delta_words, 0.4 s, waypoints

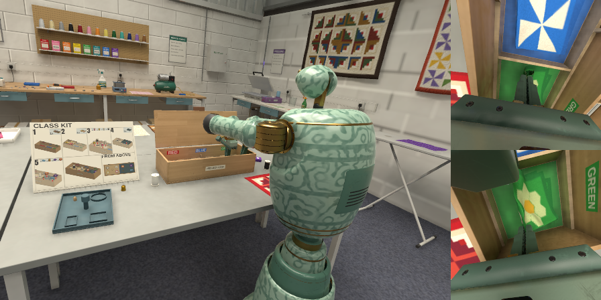R 154 485 1413, -19 98 1, -49 -10 87, 3. L 61 487 1360, -2 99 11, -49 -11 87, 2. Base. Camera 1368, 3 31 95, 99 -10 0

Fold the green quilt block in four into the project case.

R right 8 down 18 near 14 tipnear 4 tipright 3 open 2 L right 9 down 19 near 15 tipnear 5 tipright 2 close 2 B500500500
